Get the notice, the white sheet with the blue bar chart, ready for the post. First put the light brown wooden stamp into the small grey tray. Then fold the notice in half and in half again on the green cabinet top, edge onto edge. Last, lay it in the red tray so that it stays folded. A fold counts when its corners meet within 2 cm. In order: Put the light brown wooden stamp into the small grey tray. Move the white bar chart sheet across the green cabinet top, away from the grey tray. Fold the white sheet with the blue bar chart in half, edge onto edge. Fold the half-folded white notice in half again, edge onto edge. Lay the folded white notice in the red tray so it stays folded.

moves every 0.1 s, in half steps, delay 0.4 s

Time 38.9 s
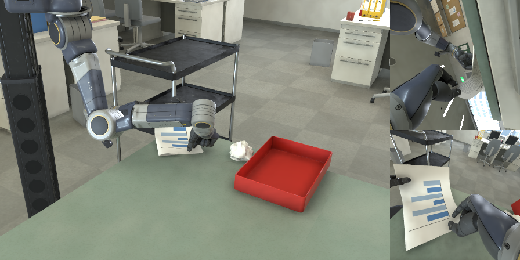C526 R503651533465591520551501586000t517535623i516557623m506543572r490540564l479539558e437622513 L473636557595507531469540586000t516461625i519449626m506455563r490457556l478459551e392635639

Rt496490502i499507502 L502498482532520503500i500513495
Rt496490502i499507502 L503500483531518504500
Rt496491502 L502502482532518505500
Rt496491501i499506501 L504502480532518508500e503500486
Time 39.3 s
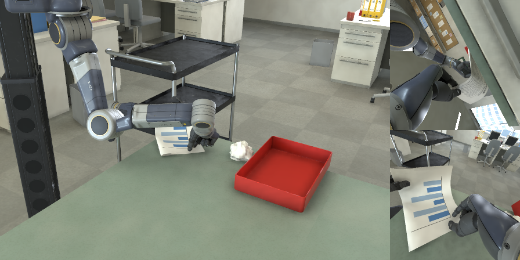C526 R503651534465591521551500586004t517533623i516561624m506543574r490540566l479539559e437622513 L474634553598501519481517597000t515461625i519449626m506455563r490457556l478459551e391635642

L504504480534516510500
Rt495492501 L501506480534516510500
Ri498505501 L502508482534516510500
Rt495493501i498504500 L502508479534516510500
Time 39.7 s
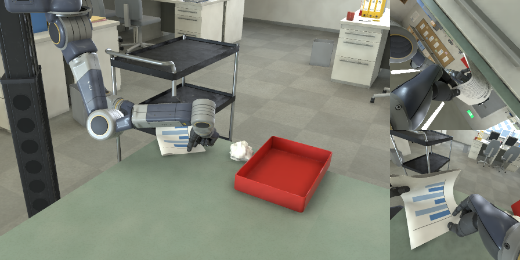C526 R503651534465591521551500586010t516529625i515565626m506544575r490540566l479539559e437622513 L475634548600501505495492600000t513461625i517449625m506455563r490457556l478459551e391635642

L502512479534516513500
L502514479532516514500
L502514482531514515500
Rt494493500i499502500 L502516482532514517500
